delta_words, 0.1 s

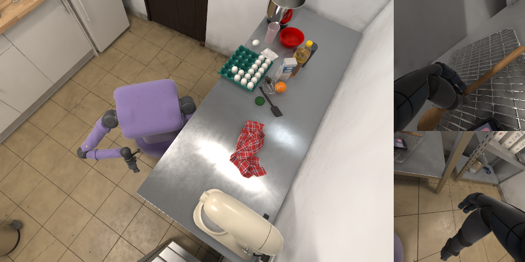R -439 1624 394, -6 95 29, 21 30 -93, 83, tips 17 -11 104, 26 92 107, 7 92 107. L 154 1833 257, 0 100 0, -97 0 26, 6, tips 15 -26 106, 26 -48 106, 7 -48 106. Camera 2161, 1 92 38, 100 -1 0

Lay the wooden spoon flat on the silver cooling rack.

R right 0 L down 5 near 1 close 6t500488497i500507497m500505498
